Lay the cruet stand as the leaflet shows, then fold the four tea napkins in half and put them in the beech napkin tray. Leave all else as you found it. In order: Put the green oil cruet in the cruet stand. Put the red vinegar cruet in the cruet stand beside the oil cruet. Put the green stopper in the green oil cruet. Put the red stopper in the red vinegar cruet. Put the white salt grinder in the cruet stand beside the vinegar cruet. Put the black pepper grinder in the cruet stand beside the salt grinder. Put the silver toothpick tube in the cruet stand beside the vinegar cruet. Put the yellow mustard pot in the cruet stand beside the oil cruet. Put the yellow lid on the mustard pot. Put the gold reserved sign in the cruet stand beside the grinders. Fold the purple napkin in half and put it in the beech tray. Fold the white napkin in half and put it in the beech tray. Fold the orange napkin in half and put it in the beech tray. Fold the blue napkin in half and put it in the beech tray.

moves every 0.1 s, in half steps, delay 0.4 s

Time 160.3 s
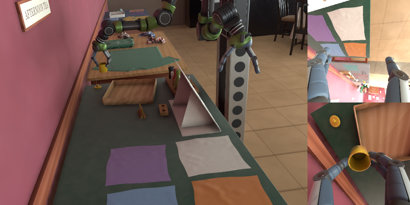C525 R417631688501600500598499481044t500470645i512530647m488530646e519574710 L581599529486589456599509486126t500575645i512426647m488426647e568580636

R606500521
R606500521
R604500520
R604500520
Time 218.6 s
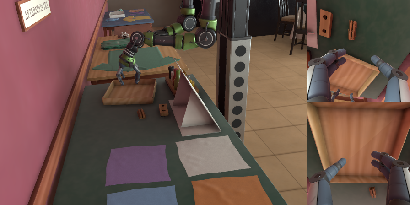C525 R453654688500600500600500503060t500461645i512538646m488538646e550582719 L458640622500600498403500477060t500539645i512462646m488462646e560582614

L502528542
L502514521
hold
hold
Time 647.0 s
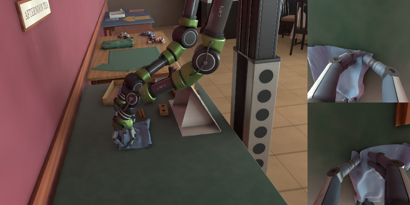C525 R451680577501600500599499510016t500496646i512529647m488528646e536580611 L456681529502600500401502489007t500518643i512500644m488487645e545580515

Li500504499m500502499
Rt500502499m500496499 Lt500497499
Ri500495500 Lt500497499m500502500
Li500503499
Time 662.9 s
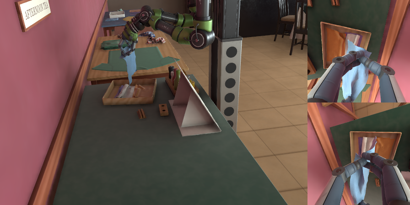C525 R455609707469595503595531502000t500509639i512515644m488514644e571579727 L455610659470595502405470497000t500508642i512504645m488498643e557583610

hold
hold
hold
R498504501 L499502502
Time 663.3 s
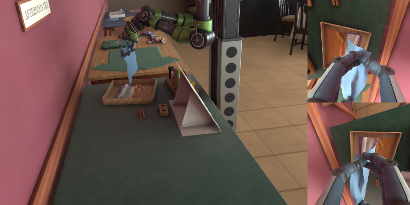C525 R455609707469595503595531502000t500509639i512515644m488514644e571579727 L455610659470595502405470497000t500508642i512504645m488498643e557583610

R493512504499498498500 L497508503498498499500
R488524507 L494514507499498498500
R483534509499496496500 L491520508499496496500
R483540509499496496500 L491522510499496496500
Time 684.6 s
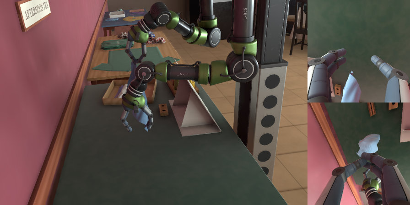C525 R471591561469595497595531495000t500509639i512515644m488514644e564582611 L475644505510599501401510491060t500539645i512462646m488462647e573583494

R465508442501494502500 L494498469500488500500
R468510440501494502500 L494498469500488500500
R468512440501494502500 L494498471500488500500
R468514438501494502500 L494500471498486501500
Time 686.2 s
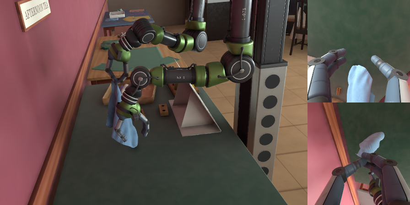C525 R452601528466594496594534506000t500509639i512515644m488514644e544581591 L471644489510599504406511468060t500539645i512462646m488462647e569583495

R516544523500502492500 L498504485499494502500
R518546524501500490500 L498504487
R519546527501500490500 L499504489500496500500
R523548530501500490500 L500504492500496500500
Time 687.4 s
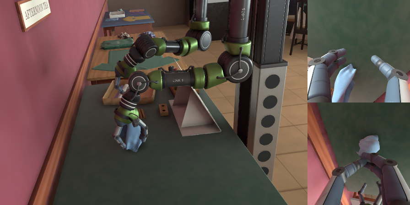C525 R459623538479598498597522507000t500509639i512515644m488514644e551583600 L470646483510599504409510460060t500539645i512462646m488462647e567583495

R529550536501500488500 L502502507
R529552536501500488500 L502504507500502500500
R527550535501500488500 L502504507
R525550535501500488500 L500504506500504500500
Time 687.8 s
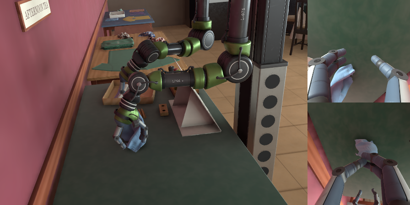C525 R464632545485599498599515507000t500509639i512515644m488514644e556583604 L470647483510599504409511459060t500539645i512462646m488462647e566583495

R525550535502500486500 L500504508
R525552535502500486500 L500504508
R526552533500500485500 L501506511500504500500
R524552532500500485500 L501506511
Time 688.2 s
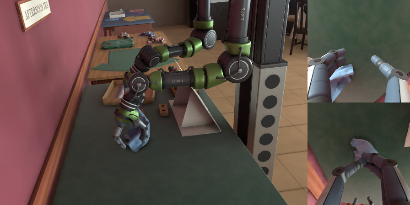C525 R469640550492600499599508507000t500509639i512515644m488514644e559583606 L470648484510599504409511460060t500539645i512462646m488462647e566583495

R524550532500500485500 L500506513500504500500
R522550532503500484500 L502506515500504500500
R522550532503500484500 L501508517500506500500
R521548529503500484500 L501508519
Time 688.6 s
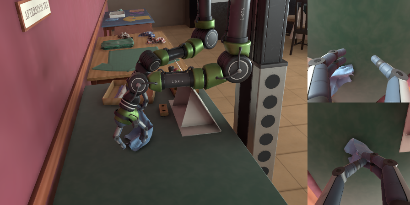C525 R473649556500600500600500507000t500509639i512515644m488514644e560583607 L470649486510599504408511462060t500539645i512462646m488462647e566583495

R521548529503500484500 L501508519500506500500
R521546527503500484500 L500508521
R519544527502500486500 L500510523499506502500
R520544525500500485500 L499510525
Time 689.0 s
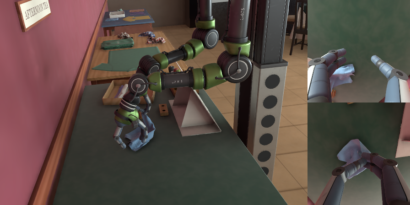C525 R476656560507600500600493507000t500509639i512515644m488514644e560583607 L469650488510599504408511464060t500539645i512462646m488462647e566583495

R518540524500500485500 L500510523499506502500
R517536522500500487500 L500508521
R514528517501500490500 L499506518500504500500
R511522514502500492500 L500504515
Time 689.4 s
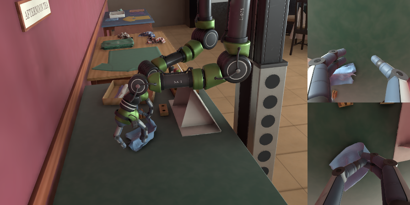C525 R479665565517599502598483507000t500509639i512515644m488514644e559583606 L469652491510599503406510467060t500539645i512462646m488462647e566583495

R508514509
hold
L501500502
hold
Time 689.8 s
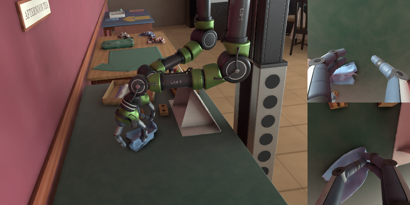C525 R482670568523597502597477507000t500509639i512515644m488514644e558583606 L469653494510599503406510469060t500539645i512462646m488462647e565583495

hold
hold
hold
L499500512501502498500t500504500i500496500m500496500
L495502524501504496500t500505500i500495500m500495500
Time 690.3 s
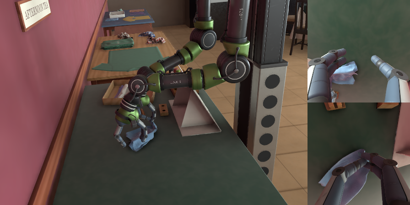C525 R482672569525597503596475506000t500510639i512515644m488514644e557583605 L469654495510599503405510469060t500539645i512462646m488462647e565583495

L489506543502508494500
L485510556505510491500
L482514568505512489500
L480516573506512487500
L482518574504514487500
L483520572504514487500
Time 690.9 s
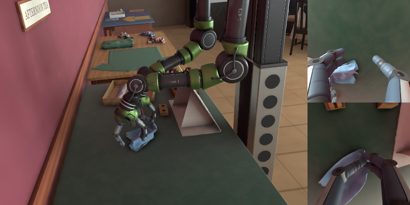C525 R482672569525597503596475506000t500510639i512515644m488514644e557583605 L468654498511599503405512471068t500543645i512458646m488458647e563583495

L486524569504514487500
L487528567504512487500
L490534564503512484500
L490536562503510484500
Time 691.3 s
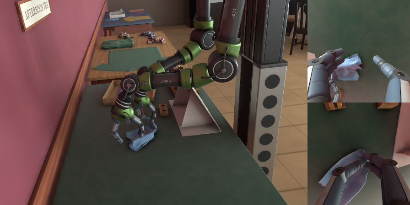C525 R482672569525597503596475506000t500510639i512515644m488514644e557583605 L465657509518598504404519478069t500544645i512458646m488458647e555582497

L492538556502510486500
L493536546503508488500
L496534536503506490500
L498532527502504492500
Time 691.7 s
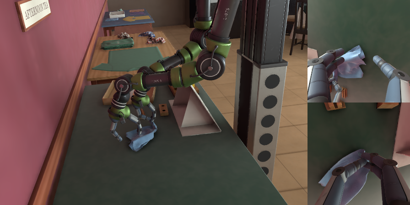C525 R482672569525597503597475506000t500510639i512515644m488514644e558583605 L462661520526596504405527485069t500544645i512458646m488458647e546580500

L502530521
L505528518501502496500
L508526515501502498500
L509522511501502498500
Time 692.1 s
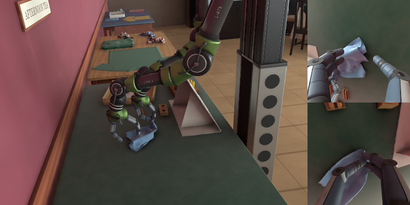C525 R482672569525597503596475506000t500510639i512515644m488514644e558583605 L461668529535594504407535490069t500544645i512458646m488458647e534576505

L508520507
L507514504
hold
hold
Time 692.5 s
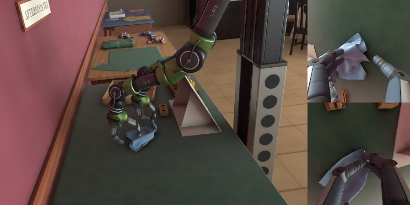C525 R482672569525597503596475506000t500510639i512515644m488514644e558583605 L461673532537593504408537492069t500544645i512458646m488458647e530574507

hold
L508502500
L513506500
L518506501501500498500
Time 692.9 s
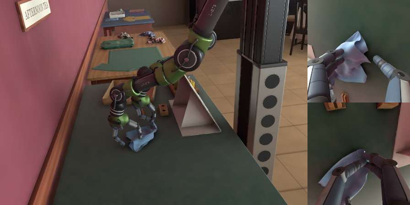C525 R482672569525597503596475506000t500510639i512515644m488514644e558583605 L462675532537593504408538492069t500544645i512458646m488458647e529574508

L522502502499500496500
L525500501500500494500
L529498502500500494500
L529498500502500494500
L529498502502500494500t500500501
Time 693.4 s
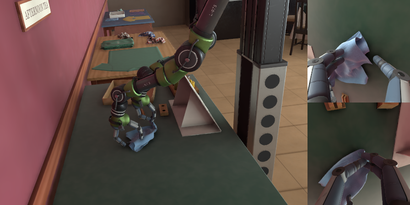C525 R482672569525597503596475506000t500510639i512515644m488514644e558583605 L464676532538593504408538492069t500544645i512458646m488458647e530574507

L525498501
L523496500
L523494500
L518488501499500502500
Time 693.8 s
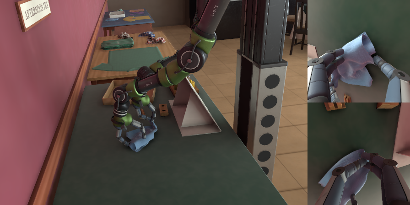C525 R482672569525597503596475506000t500510639i512515644m488514644e558583605 L467676533540592504409540492069t500544645i512458646m488458647e532575507

L516480503498500506500
L515476500499500510500
L515476500499500510500
L513478500500500508500t500500499
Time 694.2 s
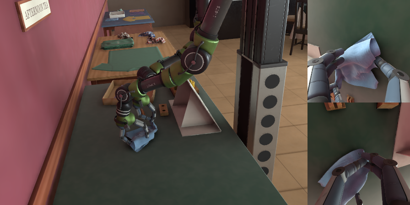C525 R482672569525597503596475506000t500510639i512515644m488514644e558583605 L471675533541591504409542492070t500544646i512458646m488458647e536577506

L508484500
hold
hold
hold
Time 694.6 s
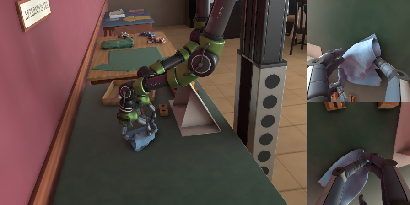C525 R482672569525597503596475506000t500510639i512515644m488514644e558583605 L473672533538593504408538492070t500544646i512458646m488458647e542579504

hold
hold
hold
L498498499
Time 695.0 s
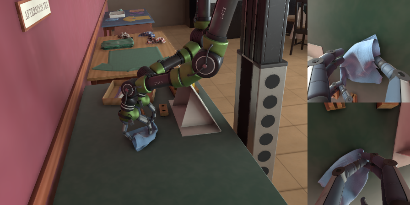C525 R482672569525597503596475506000t500510639i512515644m488514644e557583605 L474671533536593504407536492069t500544645i512458646m488458647e545580504

L490498499
L482496497
L479496494
L482492491
L484490489
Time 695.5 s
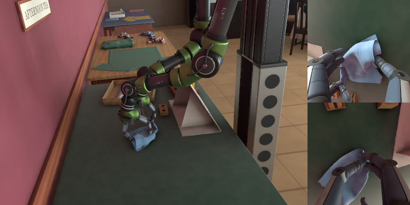C525 R482672569525597503596475506000t500510639i512515644m488514644e558583605 L473670533536593504407536492069t500544645i512458646m488458647e545580504

L491488487
L495490488
hold
hold
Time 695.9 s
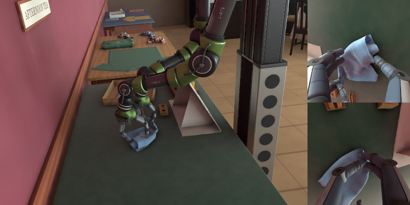C525 R482672569525597503596475506000t500510639i512515644m488514644e558583605 L470670532536593504407536492069t500544645i512458646m488458647e542579504

hold
hold
hold
L507508511498500506500
